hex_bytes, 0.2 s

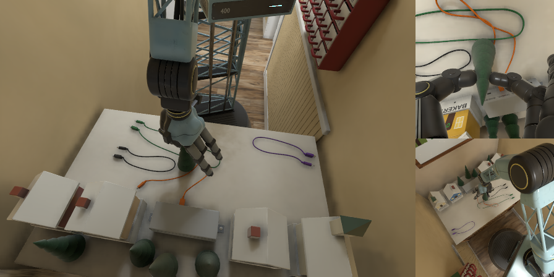R -59 530 307, 0 100 1, 86 0 -51, 17, tips 0 -24 158, 30 105 171, 0 16 160, -30 107 171. Base. Camera 676, 2 84 54, 100 -2 0

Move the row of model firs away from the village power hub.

7FA7DB738800800800FE48008107FC8007DF8128007F38028007F3801800800800
